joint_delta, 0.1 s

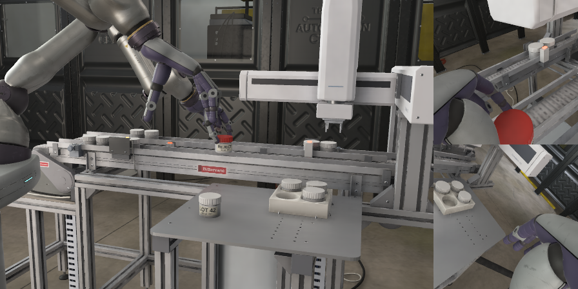R joints -15 25 104 -50 25 41, 589 -169 280, 0 0 -100, 99 16 0, 106, tips 16 -12 136, 28 115 137, 5 116 138, -18 116 134. L joints 13 35 112 -123 34 164, 639 367 148, 37 -18 -91, -48 -88 -3, 22, tips 16 -19 137, 25 -83 138, 5 -32 79, -11 -28 70. Camera 723 -1013 378, -7 98 -18, 100 7 1

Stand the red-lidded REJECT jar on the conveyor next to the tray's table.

R500500500499501501500 L537501474486470479484t503480496i498520496m500500500r500500499
